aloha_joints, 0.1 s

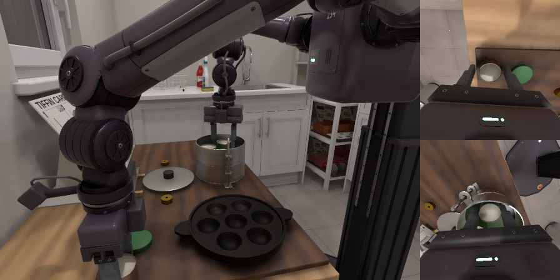R joints 106 18 -115 112 -66 7 106, 391 -37 878, 0 0 -100, -97 24 0, 47. L joints 96 41 -125 66 -63 16 -55, 571 366 816, 0 0 -100, 14 -99 0, 66. Torso joints 702. Base. Camera 428 645 1115, 1 -95 -31, -100 0 -2
[1.682, 0.724, -2.183, 1.151, -1.101, 0.286, -0.958, 0.60, 1.849, 0.318, -2.003, 1.956, -1.153, 0.115, 1.848, 0.42, 0.702, 0.000, 0.000, 0.000]

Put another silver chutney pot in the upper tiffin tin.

[1.682, 0.726, -2.183, 1.153, -1.102, 0.286, -0.958, 0.40, 1.850, 0.316, -2.001, 1.954, -1.155, 0.117, 1.849, 0.56, 0.702, 0.000, 0.000, 0.000]
